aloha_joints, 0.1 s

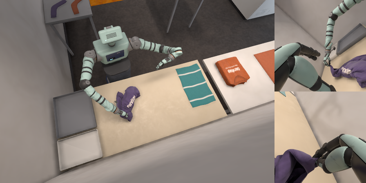R joints 104 47 -121 74 -130 -8 -110, 678 -118 127, 26 23 -94, 71 61 35, 0, tips 10 43 100, 19 46 105, 3 44 103. L joints 33 66 23 97 164 -115 -1, 417 341 353, 12 -49 -87, -21 84 -50, 81, tips 13 10 103, 18 -89 104, 3 -90 105. Torso joints 229. Base. Camera 911 -134 1430, -30 16 -94, 39 92 3
[0.577, 1.146, 0.406, 1.687, 2.866, -2.011, -0.023, 1.00, 0.013, 0.010, 0.103, 0.018, -0.089, 0.104, 0.003, -0.090, 0.105, 1.818, 0.826, -2.109, 1.285, -2.271, -0.136, -1.918, 0.00, 0.010, 0.043, 0.100, 0.019, 0.046, 0.105, 0.003, 0.044, 0.103, 0.229, 0.000, 0.000, 0.000]

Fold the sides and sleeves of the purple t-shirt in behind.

[0.576, 1.146, 0.407, 1.686, 2.867, -2.011, -0.024, 1.00, 0.013, 0.010, 0.103, 0.018, -0.089, 0.104, 0.003, -0.089, 0.105, 1.751, 0.777, -2.119, 1.190, -2.263, -0.141, -1.913, 0.00, 0.016, 0.065, 0.087, 0.016, 0.025, 0.093, 0.004, 0.036, 0.099, 0.229, 0.000, 0.000, 0.000]
